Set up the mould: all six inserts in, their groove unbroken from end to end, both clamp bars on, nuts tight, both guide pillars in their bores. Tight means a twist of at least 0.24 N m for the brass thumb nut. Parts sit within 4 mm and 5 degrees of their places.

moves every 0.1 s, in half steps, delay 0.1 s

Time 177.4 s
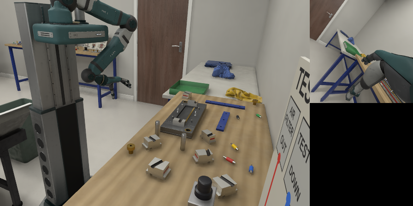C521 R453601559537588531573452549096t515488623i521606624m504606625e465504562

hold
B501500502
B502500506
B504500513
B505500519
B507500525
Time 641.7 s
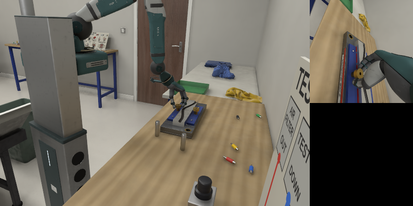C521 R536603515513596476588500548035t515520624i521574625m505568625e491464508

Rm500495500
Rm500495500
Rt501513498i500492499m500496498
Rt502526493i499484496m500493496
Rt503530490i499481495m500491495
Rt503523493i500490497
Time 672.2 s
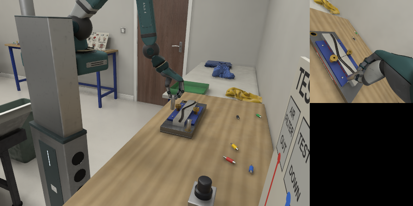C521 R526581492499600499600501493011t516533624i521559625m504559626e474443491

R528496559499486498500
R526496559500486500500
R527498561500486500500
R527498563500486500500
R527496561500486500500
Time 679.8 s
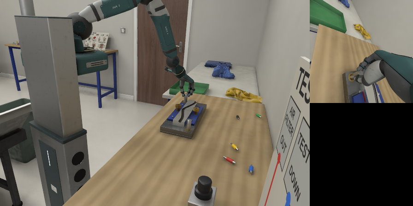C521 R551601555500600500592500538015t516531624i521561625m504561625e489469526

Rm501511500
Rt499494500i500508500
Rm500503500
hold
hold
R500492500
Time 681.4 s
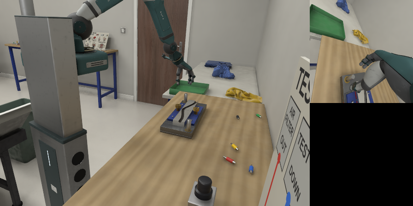C521 R546582556500600500591500540066t515506625i521586626m504586626e479454523

R452476513501494502500
R451480511500494500500t500495499i500504499
R452482513500492500500
R452486513500492500500
R449490509501494502500
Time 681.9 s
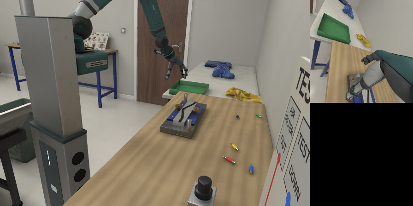C521 R533575560501600500589500546096t515488623i521605625m504606625e471446523

R448492508499494502500
R450492507500492500500
R456496506500494500500
R466500503501496502500
R480500503
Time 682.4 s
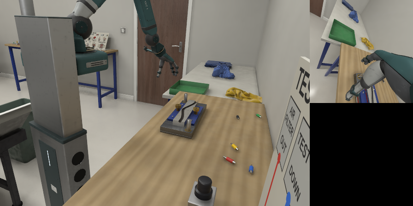C521 R520573561501600500586500551096t515488623i521605625m504606625e464441524

R490500503500498500500
hold
R498500501
hold
hold
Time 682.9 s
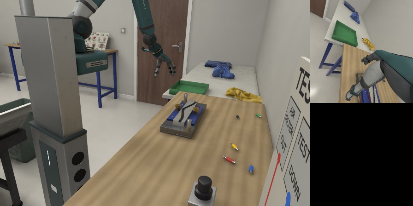C521 R517573562501600500585500553096t515488623i521605625m504606625e463440524

hold
hold
hold
hold
hold
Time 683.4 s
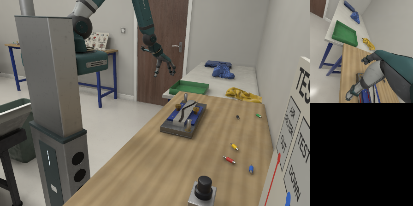C521 R517573562500600500585500553096t515488623i521605625m504606625e463440524

done
